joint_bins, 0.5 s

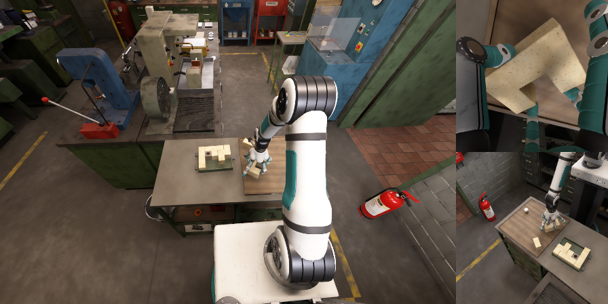R joints 2 40 112 0 27 120, 540 -19 72, 0 0 -100, -54 -84 0, 85, tips 0 -45 146, 89 -29 145, 31 44 146, -31 44 147, -100 -32 140. Torso joints 805. Base. Camera 18 181 893, 60 -4 -80, -7 -100 0

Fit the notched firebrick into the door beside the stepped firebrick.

127 111 131 130 142 66 113 128 128 128 128 128 128 129 127 128 126 127 128 128 128 128 128 128 128 128
